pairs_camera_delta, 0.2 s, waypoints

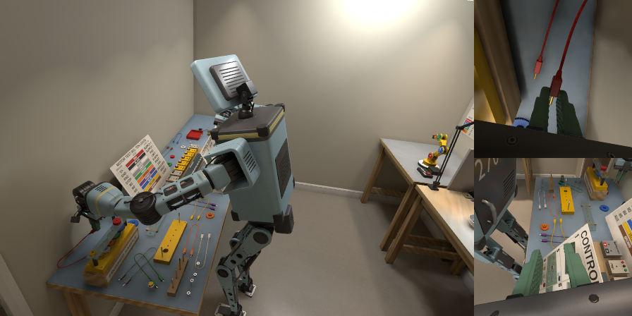R -102 -134 1554, -20 88 -43, -96 -27 -11, 30. L -633 310 1178, -9 83 55, -89 -31 32, 11. Base. Camera 995, 8 -87 -49

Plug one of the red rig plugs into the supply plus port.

R: position x=-10 y=-10 z=-10 rotation rx=-1.0 ry=+1.3 rz=+0.1 | L: position x=+3 y=-24 z=-20 rotation rx=+3.3 ry=-7.5 rz=-6.2 grip=-11 | base forward=+0 left=+0 turn_left=+0.0
